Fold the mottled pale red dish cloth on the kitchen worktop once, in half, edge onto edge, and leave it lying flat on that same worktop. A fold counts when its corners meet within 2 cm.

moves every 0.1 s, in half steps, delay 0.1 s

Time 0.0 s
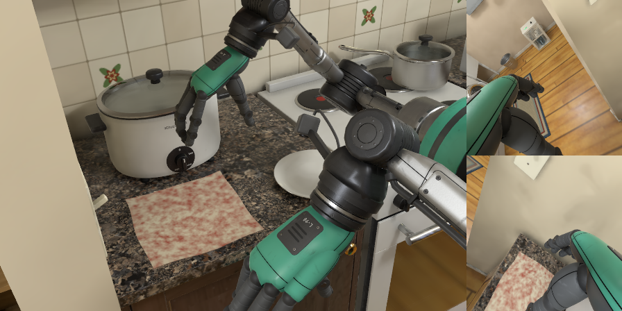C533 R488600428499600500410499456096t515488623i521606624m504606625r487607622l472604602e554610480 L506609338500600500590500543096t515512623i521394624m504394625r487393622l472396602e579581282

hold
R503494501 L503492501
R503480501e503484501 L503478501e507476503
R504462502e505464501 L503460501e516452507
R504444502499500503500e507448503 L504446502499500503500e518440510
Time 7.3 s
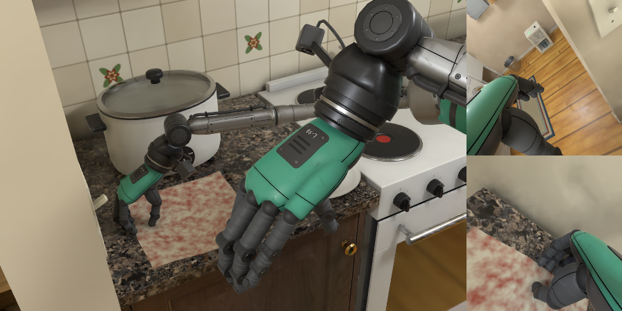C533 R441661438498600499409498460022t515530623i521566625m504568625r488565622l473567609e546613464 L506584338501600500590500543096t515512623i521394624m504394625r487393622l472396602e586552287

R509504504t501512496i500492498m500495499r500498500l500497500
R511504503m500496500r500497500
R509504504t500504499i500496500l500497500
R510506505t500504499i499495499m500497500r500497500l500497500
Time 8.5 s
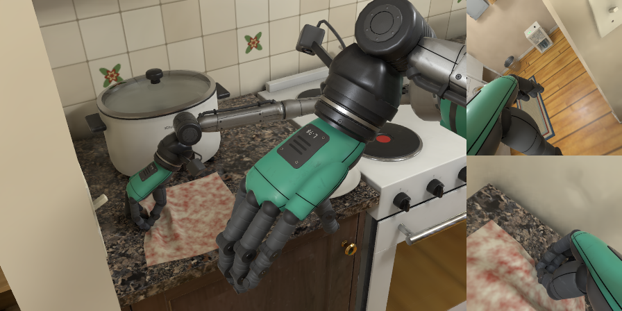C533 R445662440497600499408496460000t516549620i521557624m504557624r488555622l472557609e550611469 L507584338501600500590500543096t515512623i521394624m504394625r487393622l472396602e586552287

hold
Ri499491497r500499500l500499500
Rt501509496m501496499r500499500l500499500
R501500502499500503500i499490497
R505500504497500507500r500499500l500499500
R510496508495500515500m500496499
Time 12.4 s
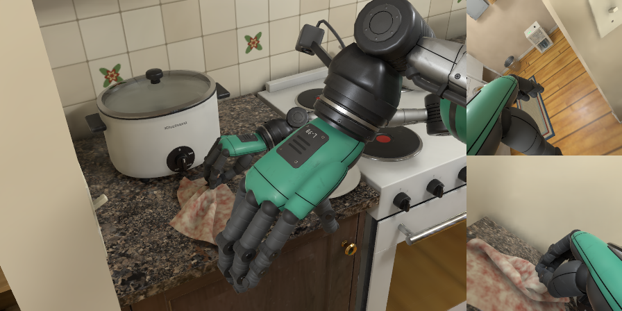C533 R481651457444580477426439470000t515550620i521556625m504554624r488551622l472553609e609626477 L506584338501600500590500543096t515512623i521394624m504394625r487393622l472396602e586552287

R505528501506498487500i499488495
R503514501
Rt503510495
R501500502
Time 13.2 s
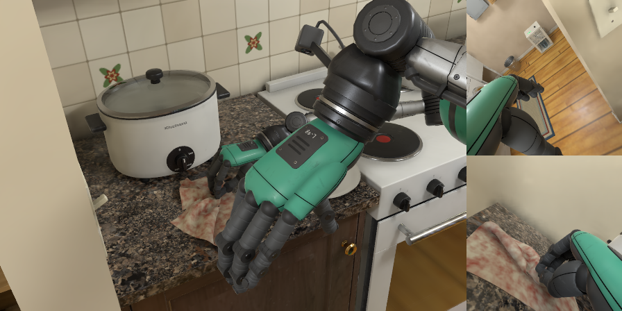C533 R483657458451585480422447467000t515550620i520556625m503554624r488550622l472552609e608622480 L506584338501600500590500543096t515512623i521394624m504394625r487393622l472396602e586552287

hold
R497488499
R493474497499502498500
R485460495
R479452492
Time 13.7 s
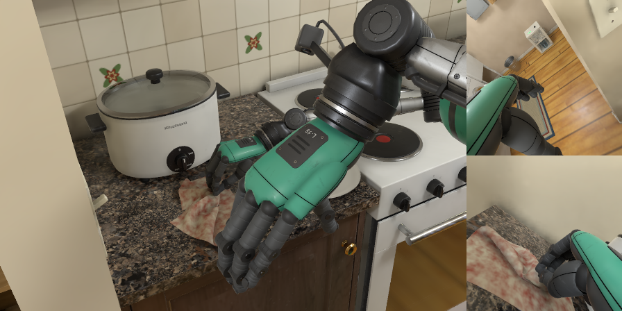C533 R482654457452585480421448468000t515550620i520556625m503554624r488550622l472552609e607621481 L506584338501600499590500543096t515512623i521394624m504394625r487393622l472396602e586552287

R470450490502500499500e470486511
R463454490502500496500e459496506
R456460489501500495500
R452468487503500493500
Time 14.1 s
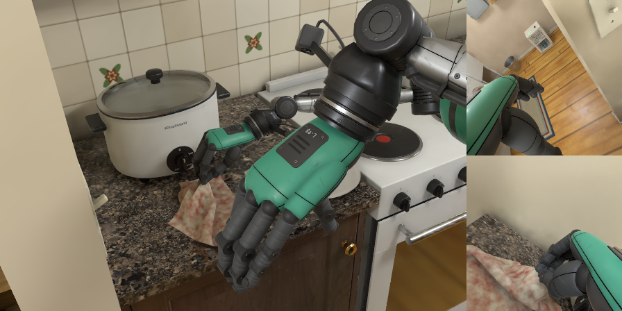C533 R476644456453586481420450467000t515550620i520556625m503554624r488550622l472552609e601617483 L506584338501600499590500543096t515512623i521394624m504394625r487393622l472396602e586552287

R447476483503500493500
R447484483505500492500
R456490485503500493500
R468494489503500493500
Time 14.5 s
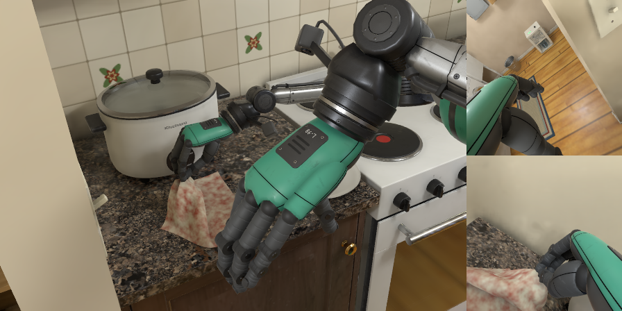C533 R465640452458589482417455466000t515550620i520556625m503554624r488550622l472552609e589612486 L506584338501600499590500543096t515512623i521394624m504394625r487393622l472396602e586552287

R482496494
hold
hold
hold
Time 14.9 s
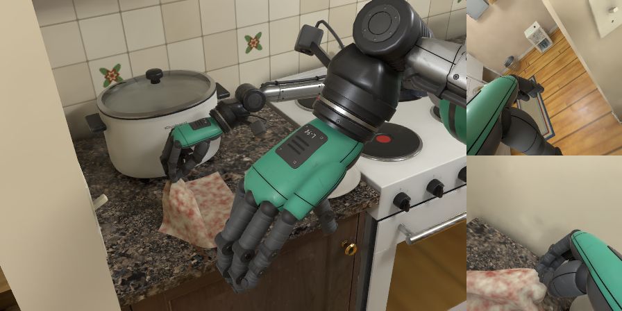C533 R462640451460590483416457466000t515550620i520556625m503554624r488550622l472552609e583609486 L506584338501600499590500543096t515512623i521394624m504394625r487393622l472396602e586552287

hold
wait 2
R512502504499500505500
R524504509496500509500
R540508516493500516500
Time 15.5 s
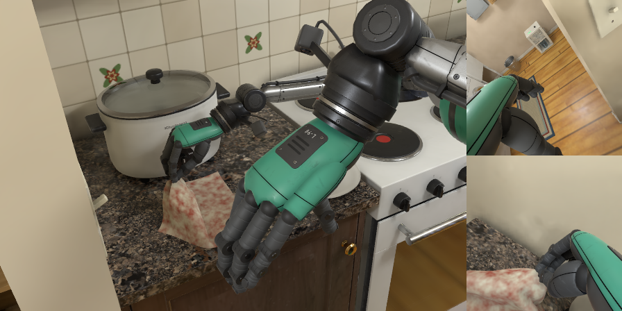C533 R463640451459590483417456466000t515550620i520556625m503554624r488550622l472552609e584610486 L506584338501600500590500543096t515512623i521394624m504394625r487393622l472396602e586552287

R547512520492500521500
R550524521492502521500
R546530519493500519500
R540536516494500513500
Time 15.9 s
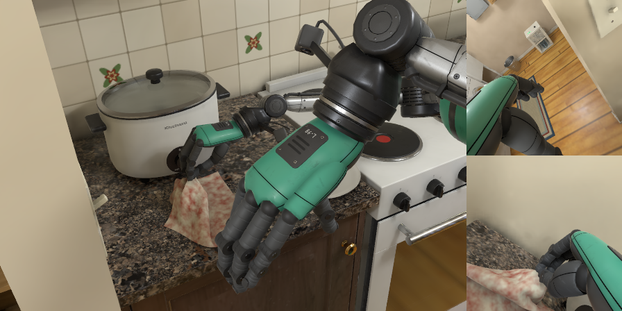C533 R471642455448583479423444469000t515550620i520556625m503554624r488550622l472552609e597620482 L506584338501600500590500543096t515512623i521394624m504394625r487393622l472396602e586552287

R533542513e538536470
R524548509501500497500e522514487
R519550507504500491500
R510542505505500485500
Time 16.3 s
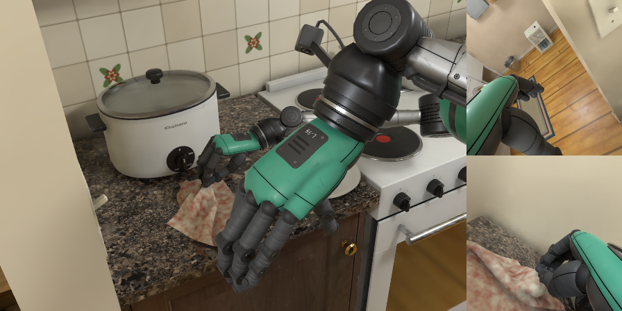C533 R478651458443579478427439470000t514550620i520556625m503554624r488550622l472552609e606628476 L506584338501600500590500543096t515512623i521394624m504394625r487393622l472396602e586552287

R504530502507500484500
R500514500
hold
R502500499499500498500
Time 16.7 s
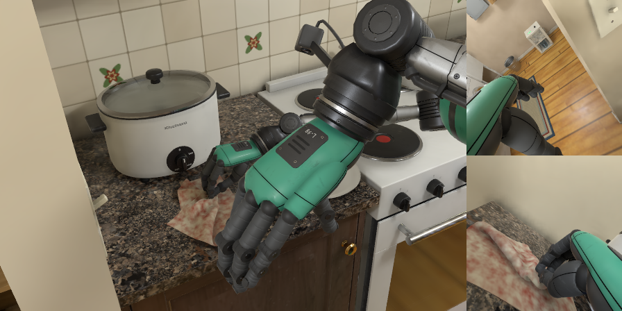C533 R479658458451585480422447468000t514550620i520556625m503554624r488550622l472552609e605625479 L506584338501600499590500543096t515512623i521394624m504394625r487393622l472396602e586552287

hold
hold
R497498499503498493500m501496498
R496496500506496487500t502504498i500492497m501498499r500502500l500502500
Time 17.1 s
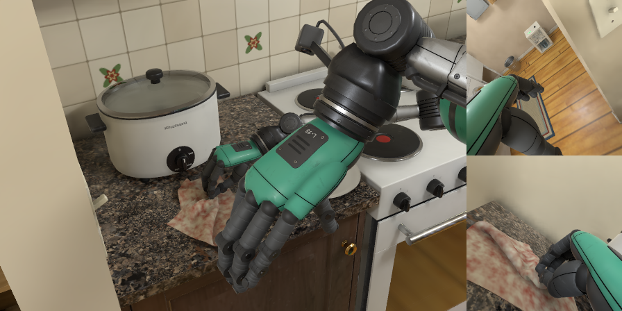C533 R480658458451585480421447468000t514550620i520556625m503554624r488550622l472552609e605624479 L506584338501600500590500543096t515512623i521394624m504394625r487393622l472396602e586552287

R495494499509496483500t501492502i500499499m500503500r500508500l499507500
R496496498507498484500t500486504i500502500m500504501r500508500l501506500
R496496498506500487500t501481504i500508500m500510501r500511500l500511500
R497496499506502487500t500489503i500504501m500504501r500504500l500505500
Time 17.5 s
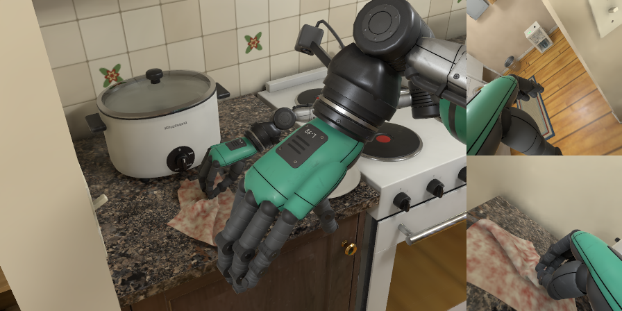C533 R479657458461590483417457464000t515544621i521556625m504556624r488556622l472557609e600618483 L506584338501600499590500543096t515512623i521394624m504394625r487393622l472396602e586552287

R497496499504500488500t500490501i500507500m500507500r500507500l500507500
R497496499504500491500i500504500l500505500
R499484498503504493500
R497468495505506492500e491498501
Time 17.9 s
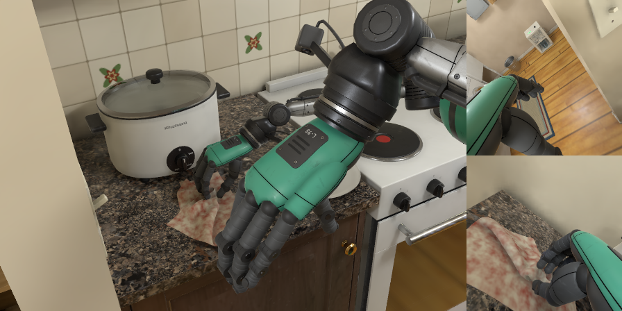C533 R479657458468594486414465463019t515530624i521564625m504564625r488564622l472566610e597614485 L506584338501600500590500543096t515512623i521394624m504394625r487393622l472396602e586552287

R493456492504512488500e481500500
R484454489506518482500e463490504
R465466477505522478500e435470509
R446482465507524477500e408454507
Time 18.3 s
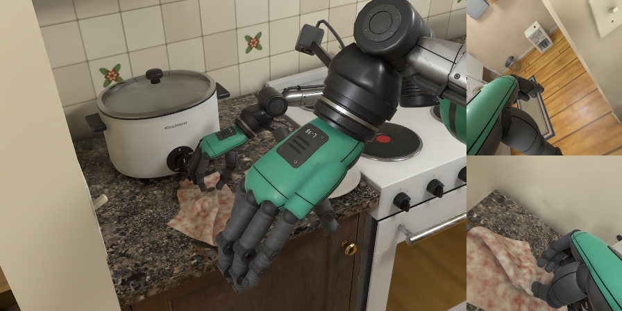C533 R478650457475597492408474470022t515528624i521565625m504565625r488566622l472568609e593613486 L506584338501600499590500543096t515512623i521394624m504394625r487393622l472396602e586552287

R435492458507524477500e393438501
R432498457506524480500e391424494
R436510459504520484500e395412484
R442518462503518489500
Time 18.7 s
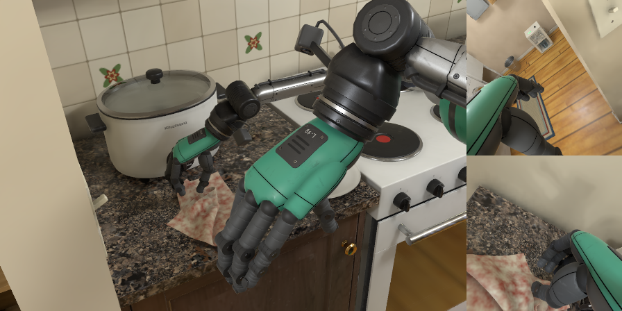C533 R466648449491600498402491484023t515528624i521565625m504565625r488566622l472568609e573601486 L506584338501600499590500543096t515512623i521394624m504394625r487393622l472396602e586552287

R456524473502514492500
R469522479500508496500
R484516489499504498500
hold
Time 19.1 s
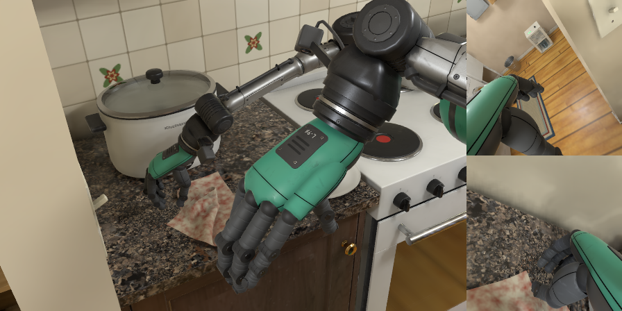C533 R457652443498600500400498494023t515528624i521565625m504565625r488566622l472568609e556583481 L506584338501600499590500543096t515512623i521394624m504394625r487393622l472396602e586552287

hold
hold
R502500499t500499500i500501500m500501500r500501500l500501500
R509514495
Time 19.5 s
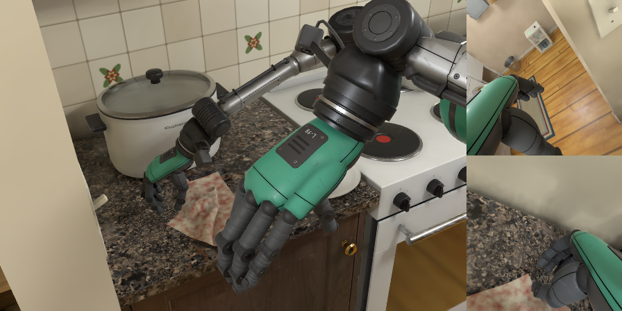C533 R456653443498600500400498495023t515528624i521565625m504565625r488566622l472568609e555582480 L506584338501600499590500543096t515512623i521394624m504394625r487393622l472396602e586552287

R514530489
R514538492
R505532497
R501526502
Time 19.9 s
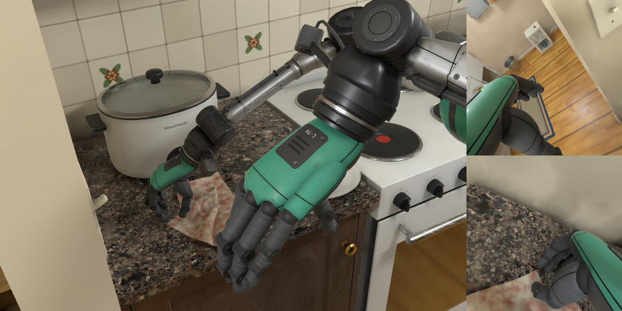C533 R458658441498600500400498495024t515527624i521566625m504566625r488567622l472569609e555582479 L506584338501600500590500543096t515512623i521394624m504394625r487393622l472396602e586552287

R500520500
R499512498
R502508499
hold
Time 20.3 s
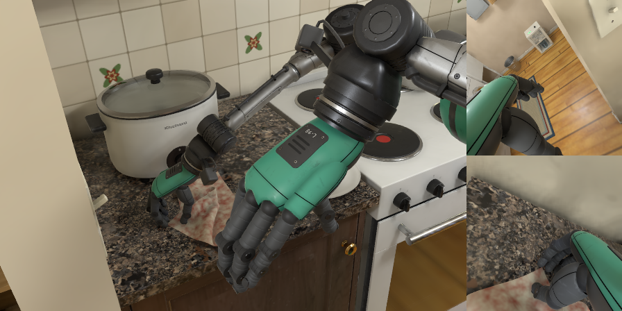C533 R458661441498600500400498495025t514527624i521566625m504566625r488567622l472569609e553581478 L506584338501600500590500543096t515512623i521394624m504394625r487393622l472396602e586552287

Rt502502500i500498500m500498500r500498500l500498500
R502506503t502505500m500499500r500495500l500495500
R505506501t502511497i500495498m500497499r500495500
R505506501t503518495i500492498m500496499r500496500l500496500
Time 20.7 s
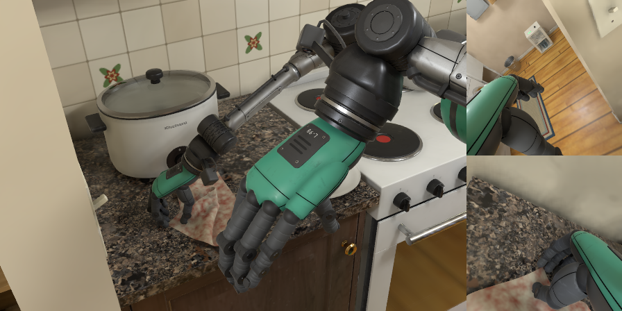C533 R458661441498600500400498495022t514528624i521565625m504565625r488565622l472567610e553581478 L507584338500600500590500543096t515512623i521394624m504394625r487393622l472396602e586552287

R505504501t503520493i500490497m500494498r500497500l500497500
R505502501
R508502502i500495498m500496499r500498500l500498500
R508502502i500495499r500498500l500498500
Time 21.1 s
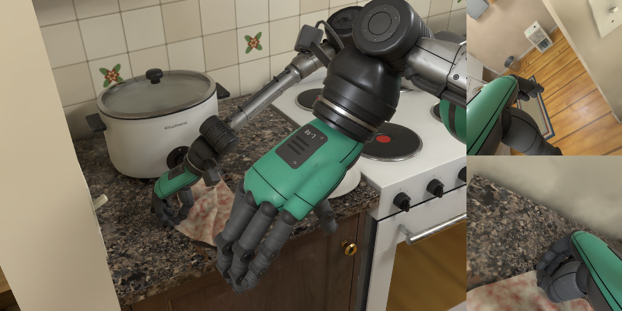C533 R459662441498600500400498495000t517547619i521557623m504560623r488560622l472562609e554582479 L506584338501600500590500543096t515512623i521394624m504394625r487393622l472396602e586552287

R507504500t501505499m500498500r500498500
R504504500i499494499r500498500l500498500
Rt501506498i499493498m500498500r500498500l500498500
R503506501t501507498i499492498m500497500r500497500l500497500
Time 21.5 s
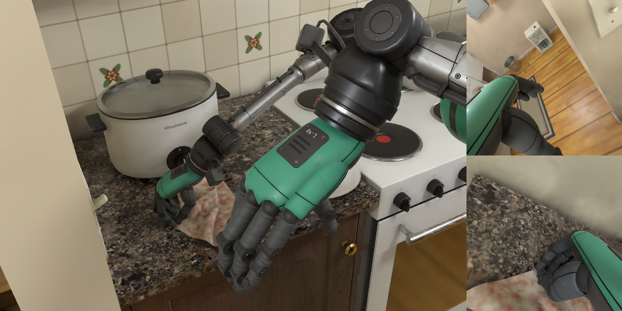C533 R460662441497600500400497495000t516548619i521557624m504557623r488558622l472560609e555583480 L507584338501600500590500543096t515512623i521394624m504394625r487393622l472396602e586552287

hold
Rt501508497i500492498
Rt501509496i500491497m500498499r500498500l500498500
Ri500490497
Rm500498500
Rr500499500
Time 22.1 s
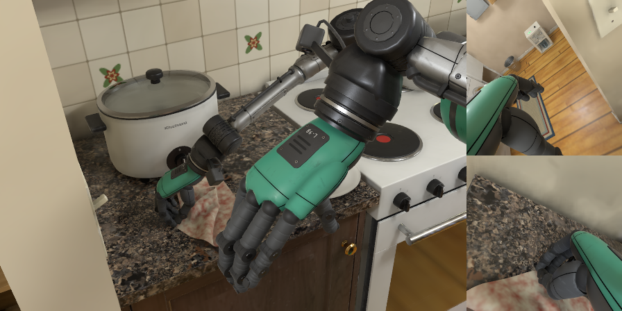C533 R460662441497600500400497495000t516548620i521556624m504554623r488554622l472556610e556584480 L506584338501600500590500543096t515512623i521394624m504394625r487393622l472396602e586552287

Rt502509496m500498500l500499500
R500498500500500500500i499490496r500499500
R504492500500500504500t502510496l500499500
R509482499499502510500i499489496m501498499r500499500
R516466500499504517500l500499500
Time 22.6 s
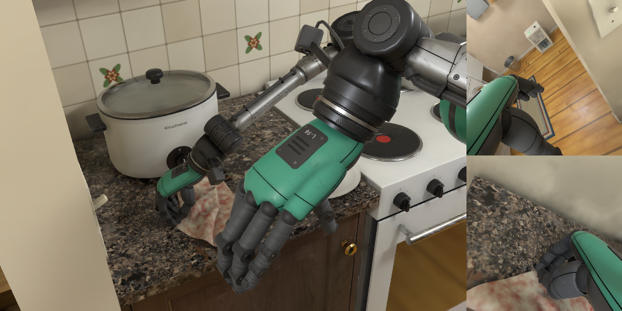C533 R460661441495600500400495495000t516549620i521556625m504553623r488553622l472555610e557585481 L506584338501600500590500543096t515512623i521394624m504394625r487393622l472396602e586552287

R522452498498506524500
R530450496500510531500r500499500
R536458497501514529500t499491504i500499500m499502502r500497500l500497500
R526474496502510520500t499494504i500497500m499499502r500495500l500495500
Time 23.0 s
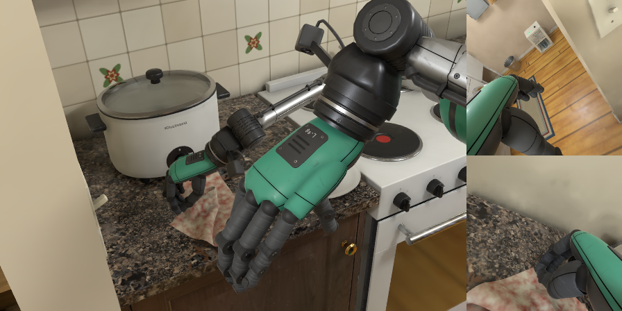C533 R465652441477597500403477501000t516548620i521556625m505553623r488552622l472554610e570599485 L506584338501600500590500543096t515512623i521394624m504394625r487393622l472396602e586552287

Ri500496500r500500499l501500500
Rt500500501i500496500m500496500
Ri500497500m500499500r500502500
R496502500500500496500t500498500i500500501m500503500r500504501l499504500
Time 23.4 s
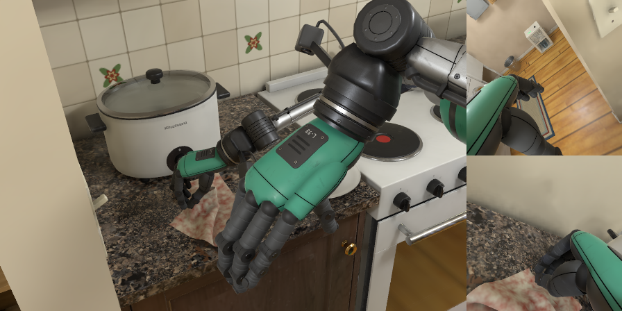C533 R466650441472596502404472504000t515542624i521554626m504552625r488550621l473553610e575605486 L506584338501600500590500543096t515512623i521394624m504394625r487393622l472396602e586552287

R488504500500502488500t500490501i500509501m500511501r500510501l498511501
R484506500499502482500t500482500i500510499m500513499r500514500l499516500
R481506500498504480500t500483500i500517500m500514500r500517500l500515500
R482510501498504480500i500512499m500511500l501509499
